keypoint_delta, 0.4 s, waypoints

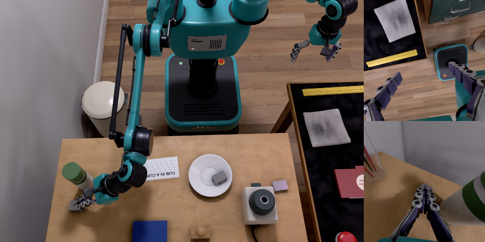R -364 1005 182, -78 59 -22, -28 0 96, 0. L 444 921 682, 0 100 0, -100 0 -2, 116. Camera 1040, -3 90 43, 100 3 0

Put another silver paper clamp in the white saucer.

R502503500 L500500500
